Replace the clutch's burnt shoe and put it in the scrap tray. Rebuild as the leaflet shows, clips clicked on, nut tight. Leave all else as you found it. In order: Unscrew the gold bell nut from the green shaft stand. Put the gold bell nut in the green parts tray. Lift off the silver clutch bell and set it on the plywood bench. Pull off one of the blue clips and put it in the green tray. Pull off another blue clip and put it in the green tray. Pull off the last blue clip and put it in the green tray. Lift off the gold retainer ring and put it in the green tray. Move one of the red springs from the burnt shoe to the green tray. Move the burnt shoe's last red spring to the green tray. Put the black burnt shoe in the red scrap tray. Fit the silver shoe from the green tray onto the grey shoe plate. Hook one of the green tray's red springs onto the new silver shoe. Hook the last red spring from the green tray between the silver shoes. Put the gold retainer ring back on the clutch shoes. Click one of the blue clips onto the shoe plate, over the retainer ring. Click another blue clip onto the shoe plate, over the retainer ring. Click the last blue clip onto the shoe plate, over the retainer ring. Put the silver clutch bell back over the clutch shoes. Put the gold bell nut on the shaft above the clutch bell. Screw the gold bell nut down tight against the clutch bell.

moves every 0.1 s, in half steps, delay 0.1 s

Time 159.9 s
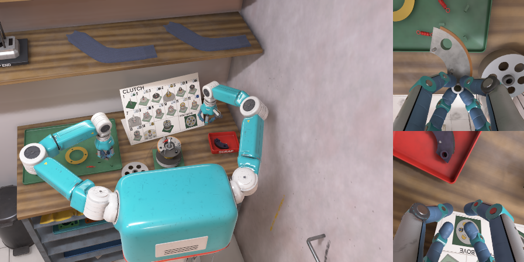C549 R547859578500600500401500514024t500481623i519500623m500519623r481500623e587779523 L431850510499600500556500583010t500512623i513500623m500488623r489500622e376801464

L599458505499582497500m502517490
L599460505500582500500m502517490
L601460506500584500500m502517490
L599462505501582498500m502517490
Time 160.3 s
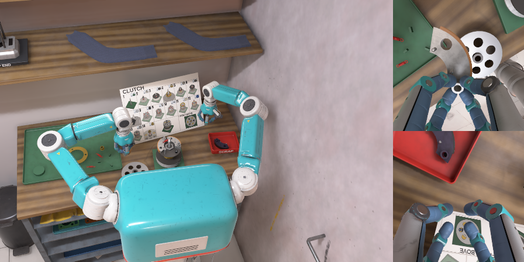C549 R547859578500600500401500514024t500481623i519500623m500519623r481500623e587779523 L453842511500600500594500534010t500512623i513500623m500488623r489500622e390799479

L599464505501582498500m502517490
R499496497 L601470506501582498500m502517490e589462543
L599482505500580500500m502517491r513500493e583462534
L595490504501574498500m502517491
